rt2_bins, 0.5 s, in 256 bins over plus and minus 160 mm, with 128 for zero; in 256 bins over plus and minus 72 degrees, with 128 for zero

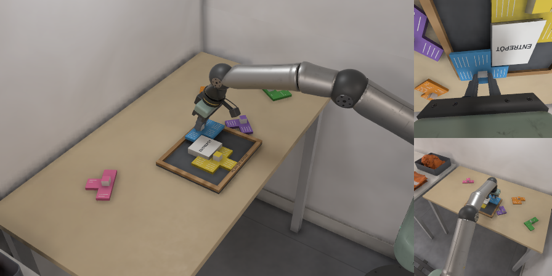R 806 133 50, 36 0 -93, -1 100 0, 21. Base. Camera 126 1115 965, 43 -64 -63, -83 -55 -1

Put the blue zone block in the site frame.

0 127 130 123 128 128 128 255 128 128 128
